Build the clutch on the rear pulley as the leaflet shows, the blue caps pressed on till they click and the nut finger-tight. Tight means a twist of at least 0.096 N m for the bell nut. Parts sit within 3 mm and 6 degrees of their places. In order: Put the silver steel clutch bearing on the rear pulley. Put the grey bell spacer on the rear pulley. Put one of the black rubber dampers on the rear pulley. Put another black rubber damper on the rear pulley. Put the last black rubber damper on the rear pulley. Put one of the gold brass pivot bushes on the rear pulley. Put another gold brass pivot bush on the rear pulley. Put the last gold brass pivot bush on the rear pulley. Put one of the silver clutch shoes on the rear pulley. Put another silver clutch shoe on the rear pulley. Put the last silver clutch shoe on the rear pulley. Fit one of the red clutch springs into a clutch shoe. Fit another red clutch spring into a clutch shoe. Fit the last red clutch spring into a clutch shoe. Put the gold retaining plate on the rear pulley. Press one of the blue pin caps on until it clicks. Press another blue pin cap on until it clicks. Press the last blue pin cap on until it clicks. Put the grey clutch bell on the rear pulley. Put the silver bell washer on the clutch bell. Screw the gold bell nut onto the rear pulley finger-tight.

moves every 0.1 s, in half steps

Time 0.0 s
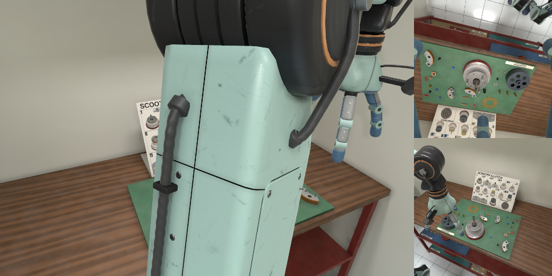C528 R564556360500600500401500485142t500418647i571541647m429541647e510500293

hold
B500499500
B501497501
B502494503
B503490504
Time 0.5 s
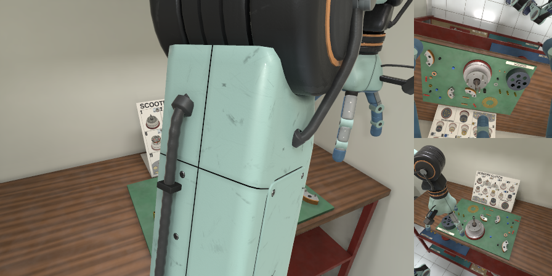C528 R565556361500600500401500484142t500418647i571541647m429541647e511500293

B504487505
B505484506
B506481507
B507479509
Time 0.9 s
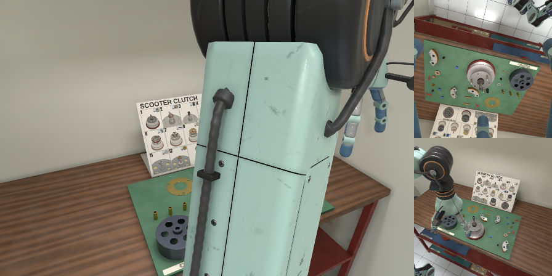C528 R570556365500600500402500482142t500418647i571541647m429541647e517500297

B508476510
B509474510
B510471511
B510470512
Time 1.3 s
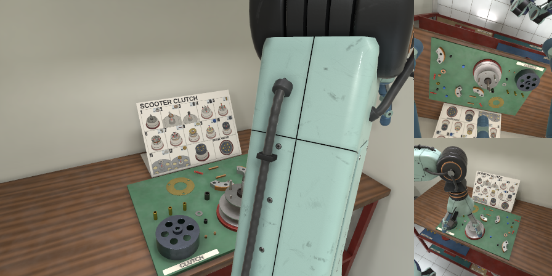C528 R576556372500600500402500480142t500418647i571541647m429541647e527500303

B511468513
B512466514
B512465514
B512463514
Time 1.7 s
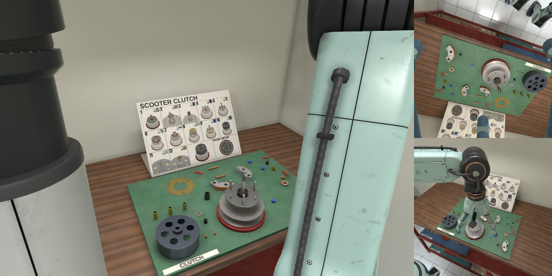C528 R587556384500600500403500475142t500418647i571541647m429541647e540500311

B512462514
B513462515
B513462516
B513462515
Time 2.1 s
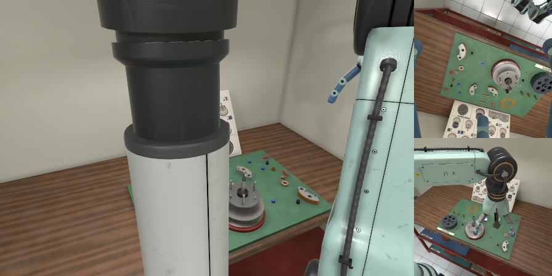C528 R598556396500600500404500471142t500418647i571541647m429541647e554500321

B513462515
B513462515
B512463515
B512464514
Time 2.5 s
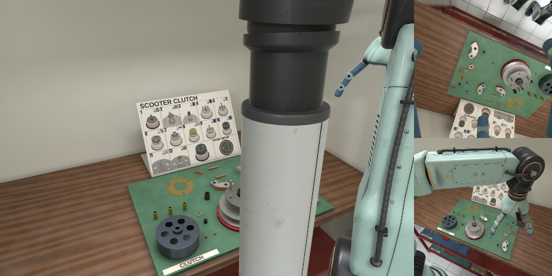C528 R608556409500600500406500466142t500418647i571541647m429541647e568500332

B512465514
B511467513
B510468513
B510469512
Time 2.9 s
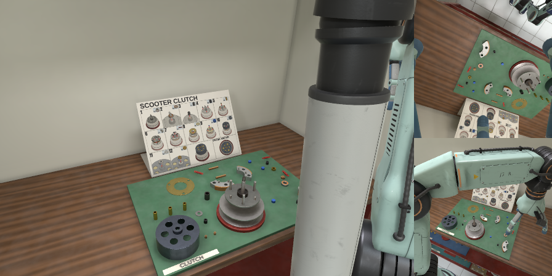C528 R616556420500600500407500462142t500418647i571541647m429541647e579500342

B510472511
B509474510
B507477510
B506480508
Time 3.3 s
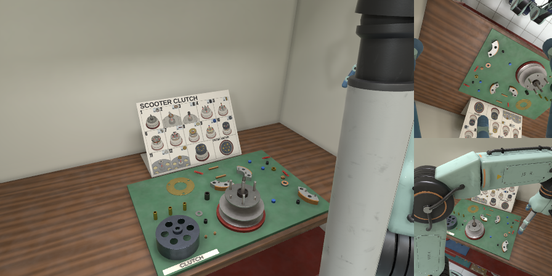C528 R622556430500600500409500459142t500418647i571541647m429541647e588500350

B506482507
B505484506
B504488505
B503491503
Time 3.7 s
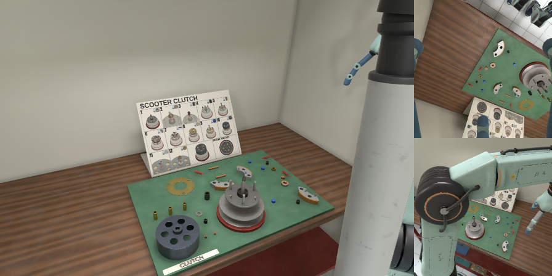C528 R626556435500600500409500458142t500418647i571541647m429541647e593500355

B502495502
B501498501
hold
hold
